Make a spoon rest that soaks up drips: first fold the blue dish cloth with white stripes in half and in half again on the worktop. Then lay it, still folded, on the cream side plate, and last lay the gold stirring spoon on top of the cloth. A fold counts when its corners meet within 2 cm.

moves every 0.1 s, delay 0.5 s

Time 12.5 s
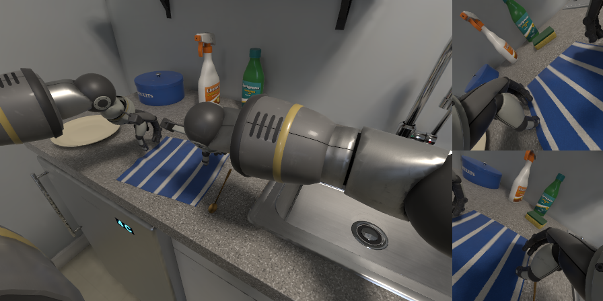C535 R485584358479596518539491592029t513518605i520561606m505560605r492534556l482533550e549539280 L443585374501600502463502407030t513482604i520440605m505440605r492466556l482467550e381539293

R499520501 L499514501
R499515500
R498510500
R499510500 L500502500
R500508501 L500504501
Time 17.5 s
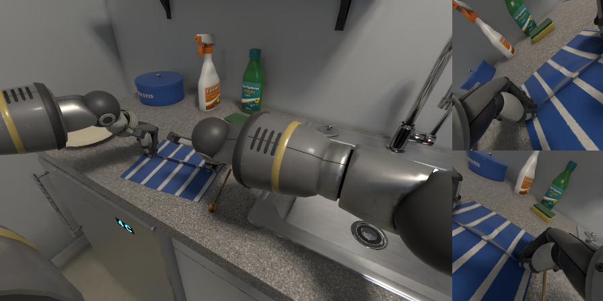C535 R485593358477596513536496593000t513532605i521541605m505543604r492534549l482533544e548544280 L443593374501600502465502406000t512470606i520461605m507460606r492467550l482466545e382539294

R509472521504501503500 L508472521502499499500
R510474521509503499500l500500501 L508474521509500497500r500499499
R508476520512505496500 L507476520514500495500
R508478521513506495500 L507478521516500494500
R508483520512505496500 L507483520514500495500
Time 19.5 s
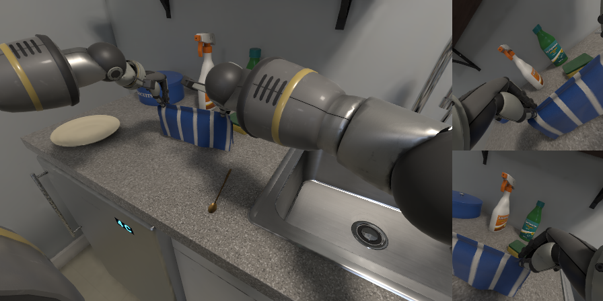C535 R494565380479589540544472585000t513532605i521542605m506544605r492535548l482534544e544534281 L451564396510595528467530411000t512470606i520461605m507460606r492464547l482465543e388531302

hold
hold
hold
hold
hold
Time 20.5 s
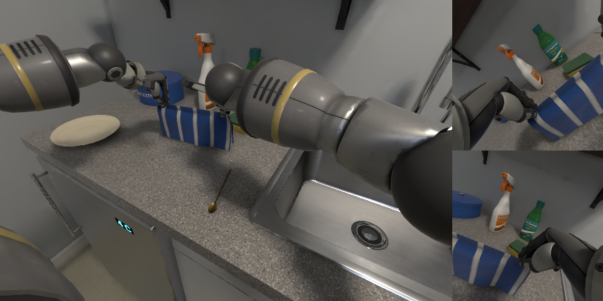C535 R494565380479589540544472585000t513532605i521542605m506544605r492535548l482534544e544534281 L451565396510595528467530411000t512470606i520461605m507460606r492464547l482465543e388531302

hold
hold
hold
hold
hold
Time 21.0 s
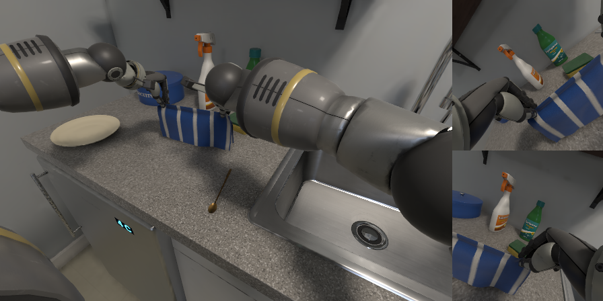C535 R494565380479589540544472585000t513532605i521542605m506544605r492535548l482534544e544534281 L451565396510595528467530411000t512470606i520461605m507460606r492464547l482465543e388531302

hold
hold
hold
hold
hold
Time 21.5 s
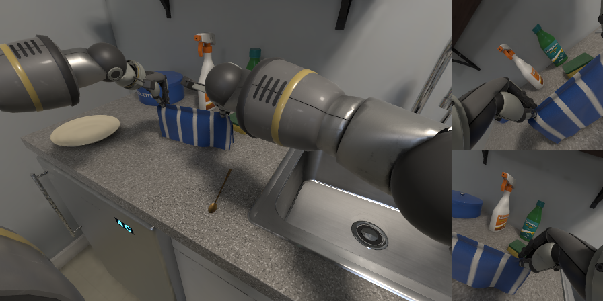C535 R494565380479589540544472585000t513532605i521542605m506544605r492535548l482534544e544534281 L451565396510595528467530411000t512470606i520461605m507460606r492464547l482465543e388531302

R498500492 L498500492
R495499484 L495500484
R492500475501500500500 L491500475501500499500
R489502470 L489502471
R488506467501500500500 L488506468501500500500
R487507467 L488508467501500500500
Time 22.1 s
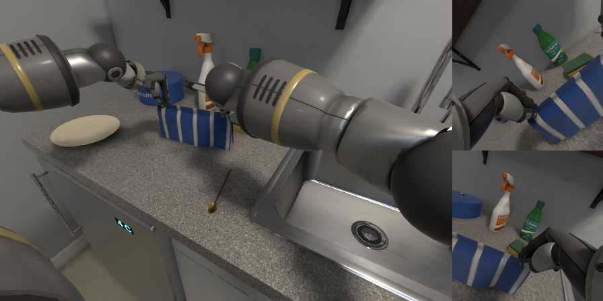C535 R494565380479589540544472585000t513532605i521542605m506544605r492535548l482534544e544534280 L451565396510595528467530411000t512470606i520461605m507460606r492464547l482465543e387532301

R488510467501501499500 L488510466501500499500e483519469
R488513468502501499500 L488513468502500499500
R488518470504501499500e503512499 L488518470504500499500
R489523472505502498500e500518500 L489522472505500498500
R489526474505502498500e497527500 L490526474506500498500
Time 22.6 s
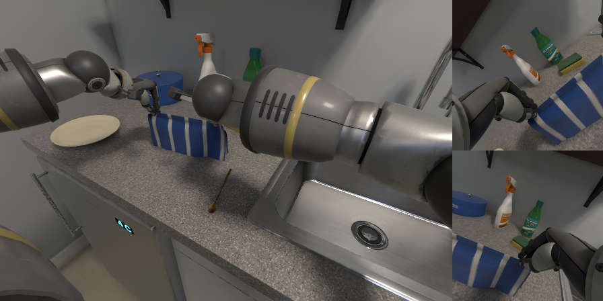C535 R489566365479588542544470585000t513532605i521542605m506544605r492535548l482534544e552533279 L446566381511595530467532411000t512470606i520461605m507460606r492464547l482465543e379542288

R490527475505502498500e495531499 L490527475506500497500
R491527475506503498500e493524499 L491527475506500497500
R490526476506503497500e488505502 L491527476506500498500
R491522480505502498500e486493503 L492523480505500498500
R494517485503501499500e488491503 L494518484504501498500
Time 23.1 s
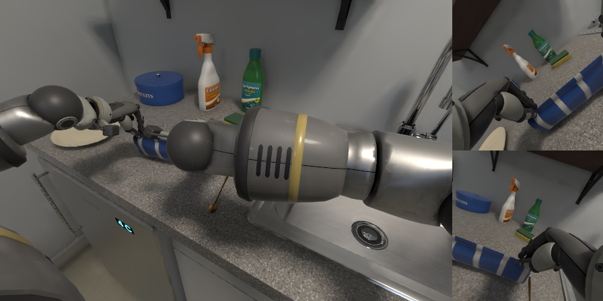C535 R483575349483586548545464581000t513532605i521542605m506544605r492535548l482534544e553541279 L440575365513592536468538413000t512470606i520461605m507460606r492464547l482465543e373553269

R498510491501501499500e493495502 L498510491
hold
L500500501
R500500500500500500500
hold
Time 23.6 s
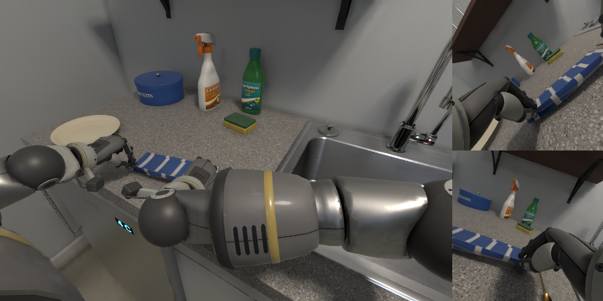C535 R478588338488581557547454575000t513532605i521542605m506544605r492535548l482534544e548545280 L436588354517587546470549418000t512470606i520461605m507460606r492464547l482465543e373564251

hold
hold
hold
hold
Rt500507498i498498500m499500500r500500501l500500501 L500499500t502483494i498504498m498506496r499500500
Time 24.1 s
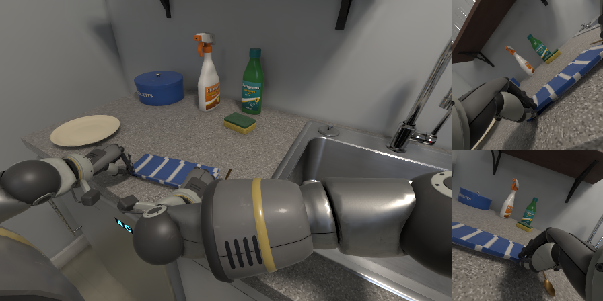C535 R478590336489581558547453575000t513532605i521542605m506544605r492535548l482534544e547544280 L435590352518587547470550419000t512470606i520461605m507460606r492464547l482465543e373564250

Rt500494500i501510502m500511501r499500503l501499503 Lt501499498i501491502m499492500r500501501l500500502
Rt500481500i500523501m500519501r500499503l500499503 Lt500516499i501476502m500476500r500501505l501502506
Rt500476499i500524500m500522500r500499506l501498503 Lt500523499i500470501m500472500r500502508l500501504
Ri500519499m500517500l501499503 Lt500522500i499481499m499480499r500501506
Rt500490499i499510498 Lt500512500i498489499m499489499r500501504l500500501
Rt500495500i499505499l500500501 Lt500504500i499496499
Rt500496501m500502500l500500501 Lt500503500r500500501l500500501
Rt499496500 Ll500500501
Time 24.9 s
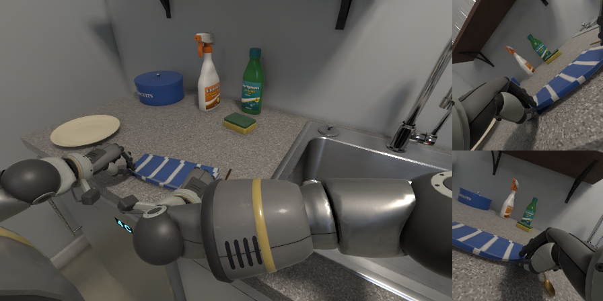C535 R478590336489581558547453575022t513522605i521556607m506557606r492535551l482533547e547544280 L435589352518587547470550419017t513476605i521446607m506446606r492465550l482467547e373564250

Rt499495500 Lt500503500
Lt500504500l501501501
R499500500t499495500 L500500501
R499497498t499494500 L499497498
R497493493e501500500 L497493494t500504500
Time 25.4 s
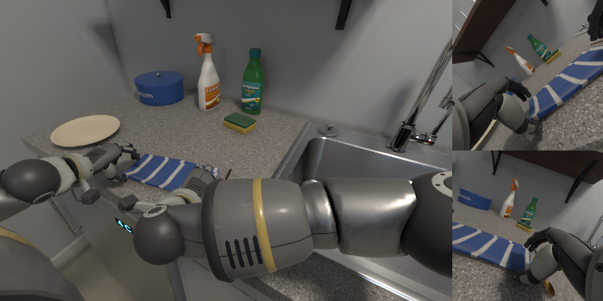C535 R478590336488581558547453575048t513510604i520571605m506571605r492534555l482532550e547544280 L435589352518587547470550419048t513490604i520430605m505429605r492466556l482467549e373564250

R500486488e506503498 L498488491500498500500t500501500
R506481484498499499500t500501500e514505496 L501484491498495500500t500499500
R519479483495499497500t500503500e525505494 L505486495496491500500
R532481482492499496500e535498492 L508491500494487500500
R540482482490499496500e540489490 L510493503493484500500t500499500
R541481482490499495500e540480488 L511493504493483500500
R541481482490499495500e537465486 L512494504493482500500
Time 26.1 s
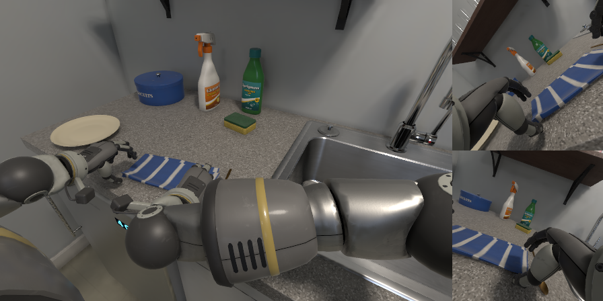C535 R479585332489582557547454576053t512505604i520571605m506571605r492534555l482532550e550545279 L435585349516587546472549417051t513494605i520430605m505429605r492466556l482468550e372563248

R541482482490499495500e536458483 L512495505493482500500
R542482483490499495500e536466479 L511495505493483500500
R541482482490498495500 L511495506493483500500
R541482482490499496500 L512495506493483500500
R541482482490499496500 L512496505492483500500
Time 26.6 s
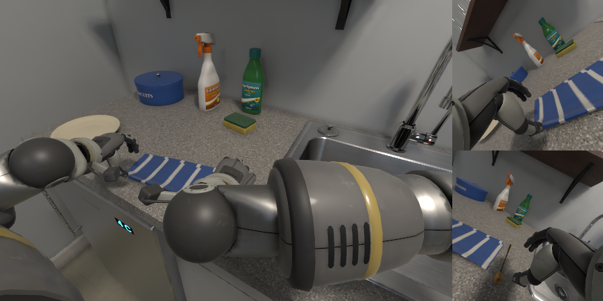C535 R498575321495591542541464583051t512507604i520571605m506571605r492534555l482532550e570537274 L439581350505592538498538408050t513492605i520430605m505429605r492466556l482468550e374564263

R540483483490499495500 L511497504493483500500
R537485484491499495500 L511498504493482500500
R531489486494499497500 L510499504494482499500
R525494489 L510500503496482497500
R520497491 L510502502497482496500
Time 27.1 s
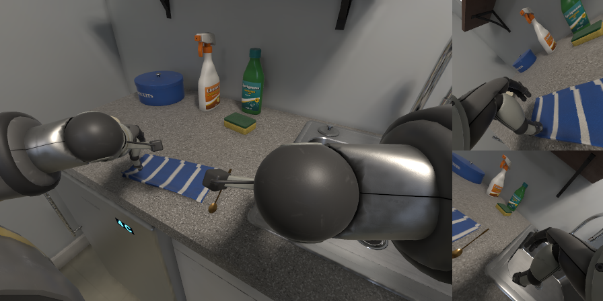C535 R518566312501596527537475589051t512507604i520571605m506571605r492534555l482532550e585525264 L445579352496596528524528407050t513492605i520430605m505429605r492466556l482468550e378552284

R518498492 L510504502496482496500
R518498492 L510505502496482496500
R519498492 L510504502497482496500
R519498492 L510504501497483497500
R519498491 L510505501497483497500
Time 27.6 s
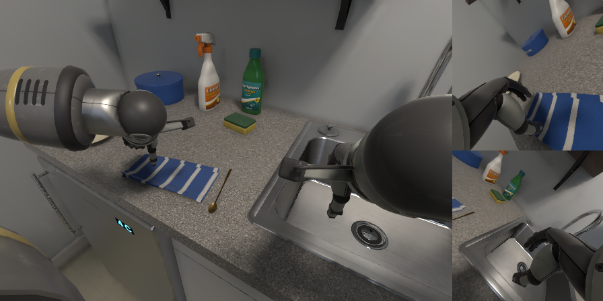C535 R536560304506598517535482592051t512507604i520571605m506571605r492534555l482532550e601520247 L450579354492599514557517419050t513492605i520430605m505429605r492466556l482468550e393523306

R518498491 L510505501496482496500
R518498491e511508479 L510505502496482496500
R517498492e510508480 L508504502497484497500
R515499494 L507504501498487498500
R509499496 L504503500498491498500
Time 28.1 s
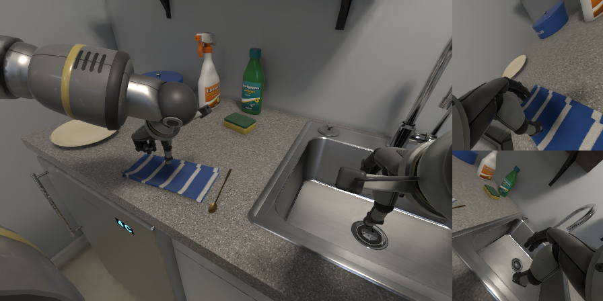C535 R546559300506598517535482592051t512507604i520571605m506571605r492534555l482532550e608521236 L456581354495600506581508442050t513492605i520430605m505429605r492466556l482468550e406515314

L502501500
R500500500 L500500500
hold
hold
R500500500 L499505500501498500500
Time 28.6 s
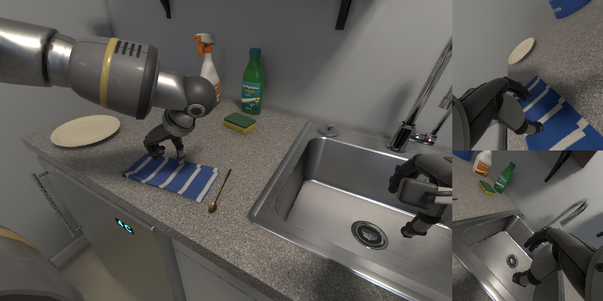C535 R554558296506598517535482592051t512507604i520571605m506571605r492534555l482532550e612524226 L460583355499600500594501465050t513492605i520430605m505429605r492466556l482468550e414513318

L497514499501496500500
L497521498500496500500
L498522499
L500517500
L500511500
L500503500
